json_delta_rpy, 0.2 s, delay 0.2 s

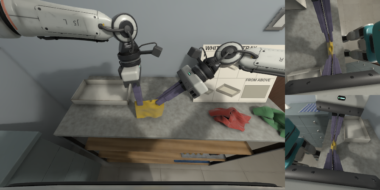R 401 -70 1030, -11 70 -71, 98 -2 -17, 3. L 401 11 1026, -17 -15 -97, -99 2 17, 5. Base. Head 0 49. Camera 148 0 1354, 66 0 -75, 0 -100 0

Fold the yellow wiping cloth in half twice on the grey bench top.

{"right": {"position": {"x": -25.3, "y": 0.1, "z": 0.9}, "rotation": {"roll": 0.0, "pitch": 1.2, "yaw": 0.0}, "grip": 0.00}, "left": {"position": {"x": -24.3, "y": 0.6, "z": 1.6}, "rotation": {"roll": 0.0, "pitch": 1.0, "yaw": -0.1}, "grip": 0.00}}
